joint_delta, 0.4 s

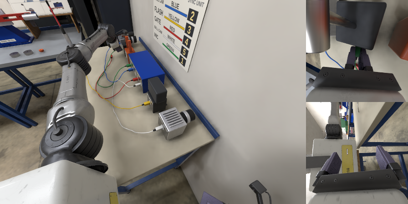R joints 33 19 -32 124 115 -84 31, 306 -11 881, -60 78 -19, 34 4 -94, 94. L joints 95 97 -89 46 84 -65 -54, 250 952 856, 29 39 -87, 2 -92 -40, 13. Torso joints 128. Base. Head 69 52. Camera 187 70 1271, 22 58 -78, 93 -36 0

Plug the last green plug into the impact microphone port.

R503499500496500499498500 L499484501484503504499487 B500500500 E499500
